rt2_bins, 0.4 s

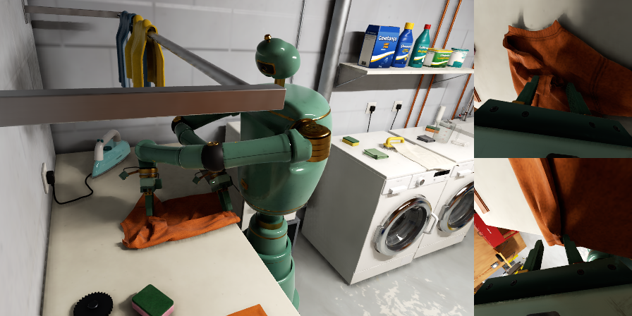R 253 75 941, -10 62 -78, -3 -78 -62, 39. L 526 9 943, 6 41 -91, -26 -87 -42, 54. Base. Camera 686 967 1638, -41 -80 -44, -91 41 9

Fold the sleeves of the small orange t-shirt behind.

0 129 109 147 109 127 129 154 127 128 150 106 125 133 130 128 128 128
